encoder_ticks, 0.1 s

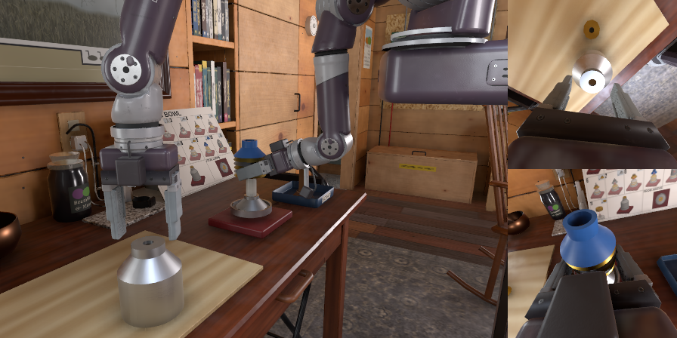R joints -52 62 44 79 50 -72 5, 448 40 901, 93 0 -38, 0 -100 0, 79. L joints 36 46 35 78 1 21 81, 393 428 901, 0 0 -100, -88 -47 0, 72. Torso joints 835. Base. Camera 12 752 1103, 50 -83 -23, -86 -52 -1
1461,2758,2552,2947,2616,1232,2102,79,2456,2569,2446,2932,2058,2291,2974,72,835,0,0,2048

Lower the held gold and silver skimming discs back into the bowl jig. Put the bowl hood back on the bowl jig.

1463,2764,2552,2943,2613,1230,2104,68,2456,2569,2446,2932,2058,2291,2973,72,835,0,0,2048
